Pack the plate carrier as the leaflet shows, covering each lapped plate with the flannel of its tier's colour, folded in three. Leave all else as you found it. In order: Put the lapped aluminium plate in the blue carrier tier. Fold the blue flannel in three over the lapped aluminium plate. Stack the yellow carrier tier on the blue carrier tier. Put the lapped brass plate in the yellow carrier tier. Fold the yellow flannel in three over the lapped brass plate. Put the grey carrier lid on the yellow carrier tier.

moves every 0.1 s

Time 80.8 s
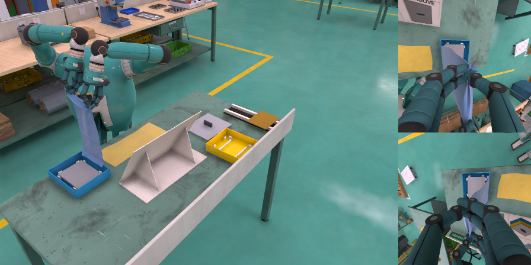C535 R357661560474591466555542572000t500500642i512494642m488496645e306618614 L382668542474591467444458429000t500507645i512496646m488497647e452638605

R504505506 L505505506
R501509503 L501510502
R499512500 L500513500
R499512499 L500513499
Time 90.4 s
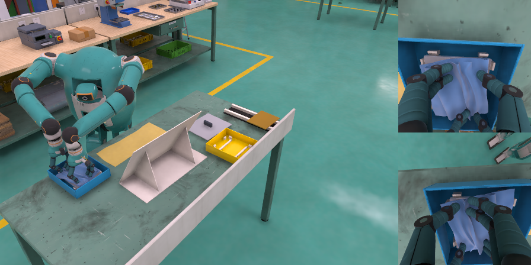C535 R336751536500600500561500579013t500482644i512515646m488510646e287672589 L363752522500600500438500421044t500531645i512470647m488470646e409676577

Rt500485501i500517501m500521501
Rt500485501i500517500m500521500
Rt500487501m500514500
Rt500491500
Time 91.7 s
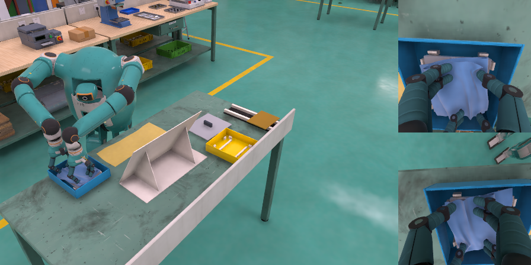C535 R336751536500600500561500579030t500476644i512523645m488523645e287672589 L363752522500600500438500421045t500531645i512469646m488470646e409676577

Rt500499501i500499501
Ri500499501
hold
R500501500
R501502500
R501502502500502500500 L499501499500502500500i500499500
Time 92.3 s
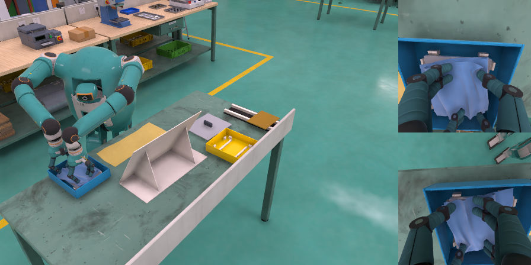C535 R336751536500600500562500579030t500475645i512522646m488521646e287672589 L363752522501600500438500421044t500531645i512470647m488470646e409676577

R502501503500505500500 L499501498500505500500
R502501504500507500500 L499501498500507501500
R503501504500507500500 L499501498500507501500
R502500503500506500500t500499500 L499501497500506500500
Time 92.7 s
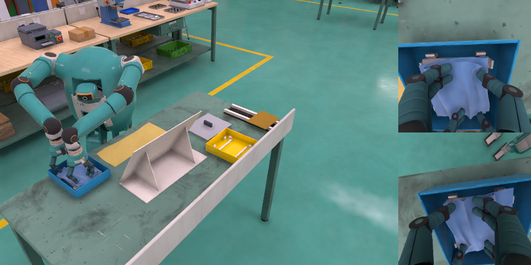C535 R337752538500600500569501572030t500475645i512522646m488521646e287671589 L363752521500600500431500428045t500531645i512469647m488470646e408677577

R502501502500504500500 L499501497500505500500
R501501501 Li500501500
R501500501500501500500
R500497501m500501500 L500497500
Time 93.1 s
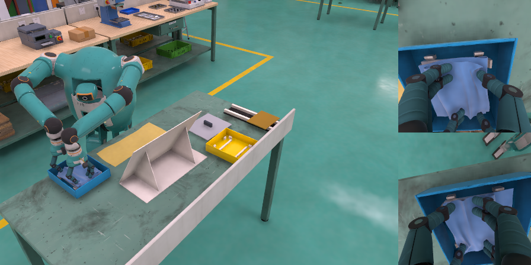C535 R337751539500600499571501570031t500474645i512522646m488521646e287671589 L363752520500600500429501430045t500531645i512469646m488470646e407677577

R500493500 L500492500
R500486499 L500485500
R501482500t500497501i500506501m500506501e500488502 L501482500
R501488501t500492501i500511501m500511501e501490501 L501487500
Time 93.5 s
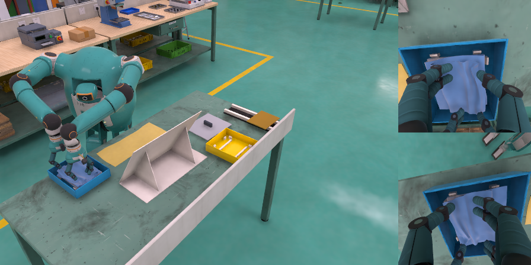C535 R338745538500600499571501570035t500472645i512525647m488525647e286667589 L363745520500600500429500430044t500531645i512470647m488470647e409674577

Ri500510500m500510500
R500502500
hold
Rm500501500
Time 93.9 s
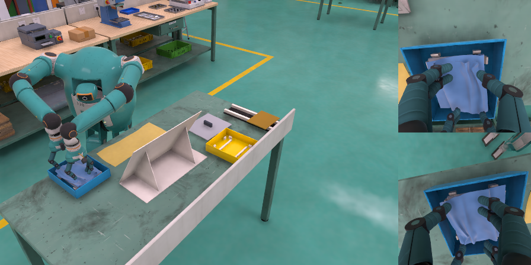C535 R338745538500600499571501570049t500466646i512533647m488533646e287666589 L363745520500600500429500430044t500531645i512470647m488470647e409673577

hold
hold
L492501506503500503500t500492500i500508500m500508500
L484503512506500506500t500497500i500502500m500502500
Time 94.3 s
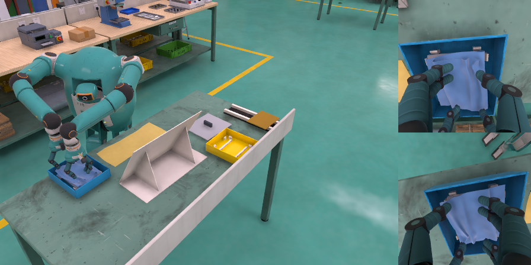C535 R338745538500600499571501570050t500466646i512533647m488533647e287666589 L361745522497600503429500430038t500528645i512473647m488473647e409674577

L481507514507500507500t500487497i500510498m500510498
L483511513507500507500t500495500i500505500m500505500
L490513509505500505500
L497513504t500500501
